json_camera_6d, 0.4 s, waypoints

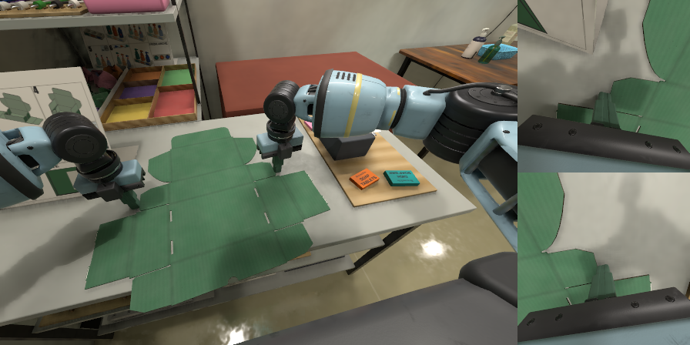R 55 -14 564, 1 66 75, 95 -25 20, 0. L -317 79 481, -1 67 74, 95 -23 22, 0. Base. Head -13 48. Camera 423, 0 -67 -75
{"right": {"position": [0.055, -0.014, 0.564], "rotation": [-0.320, -0.707, 0.631, 0.947, -0.247, 0.204], "gripper": 0.000}, "left": {"position": [-0.317, 0.079, 0.481], "rotation": [-0.323, -0.707, 0.630, 0.946, -0.234, 0.223], "gripper": 0.000}, "base": [0.000, 0.000, 0.000], "head": [-0.221, 0.842]}

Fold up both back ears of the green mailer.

{"right": {"position": [0.048, -0.024, 0.550], "rotation": [-0.322, -0.707, 0.629, 0.947, -0.243, 0.211], "gripper": 0.000}, "left": {"position": [-0.310, 0.066, 0.470], "rotation": [-0.320, -0.707, 0.630, 0.948, -0.238, 0.213], "gripper": 0.000}, "base": [0.000, 0.000, 0.000], "head": [-0.220, 0.842]}
